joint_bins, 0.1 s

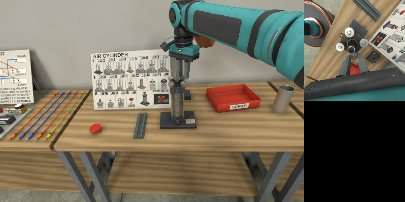R joints -11 -4 92 0 92 67, 600 106 226, 0 0 -100, 83 56 0, 22. Base. Camera -18 317 539, 83 -10 -56, -17 -98 -9

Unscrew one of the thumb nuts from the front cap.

128 128 128 128 128 106 38 128 128 128
